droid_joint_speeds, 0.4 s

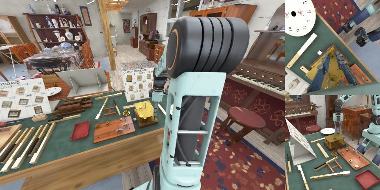R joints 27 12 4 112 -1 55 -81, 416 -160 120, 1 1 -100, -85 52 0, 25. Torso joints 230. Base. Camera 2 103 603, 76 -30 -58, -37 -93 0

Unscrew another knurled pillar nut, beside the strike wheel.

[0.15, 0.00, 0.18, 0.01, -0.06, 0.00, -1.43, 1.00, 0.000, 0.000, 0.000, 0.000]
